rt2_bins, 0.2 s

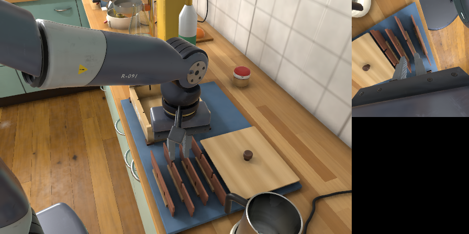R 409 35 1046, 0 0 -100, -94 35 0, 20. Camera 184 -292 1499, 41 63 -66, 84 -54 1

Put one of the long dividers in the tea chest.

0 129 132 106 127 129 149 208
